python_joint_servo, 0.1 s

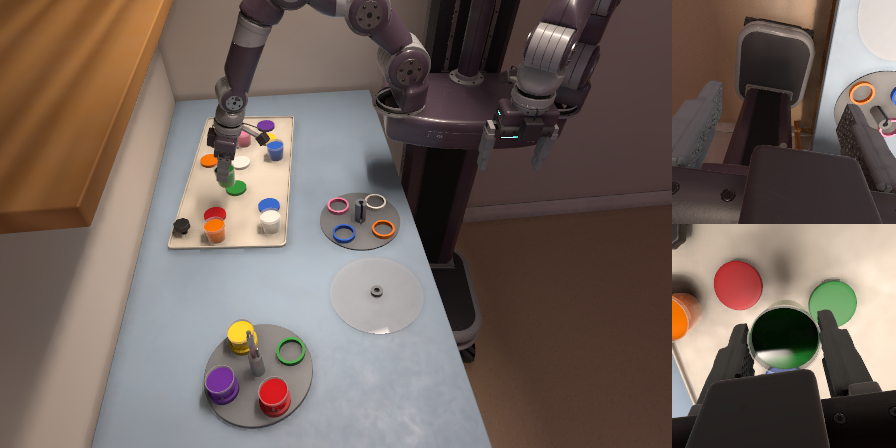R joints 80 37 20 98 -12 11 19, 130 -635 122, 0 -25 -97, -100 -4 1, 53. L joints -34 1 25 98 0 55 34, 350 -6 323, 0 0 -100, 0 -100 0, 94. Torso joints 763. Base. Camera 1038 -337 853, -70 -1 -72, -1 100 0
right.servo_j([1.395, 0.653, 0.343, 1.703, -0.203, 0.199, 0.326])
right.gripper.move(0.053)
left.servo_j([-0.589, 0.019, 0.445, 1.709, -0.001, 0.967, 0.589])
left.gripper.move(0.094)
torso.move(0.763)
base.move(0.000, 0.000, 0.000)

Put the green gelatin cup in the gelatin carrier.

right.servo_j([1.252, 0.626, 0.379, 1.701, -0.278, 0.198, 0.490])
right.gripper.move(0.043)
left.servo_j([-0.588, 0.019, 0.445, 1.709, 0.001, 0.967, 0.587])
